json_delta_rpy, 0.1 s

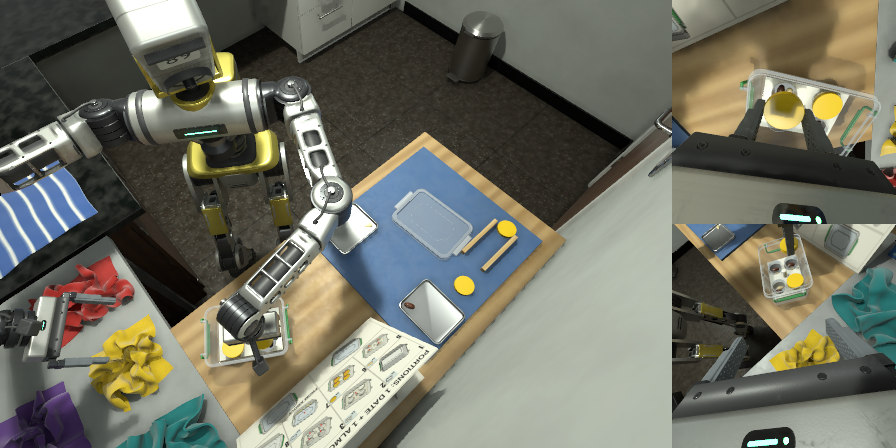R 511 -226 199, -1 71 -71, 100 1 0, 110. L 553 74 96, 0 0 -100, 1 -100 0, 52. Base. Camera 725 230 960, -45 6 -89, 15 99 -1

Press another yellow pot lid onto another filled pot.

{"left": {"position": {"x": -0.1, "y": 0.0, "z": -6.0}, "grip": 0.38}}
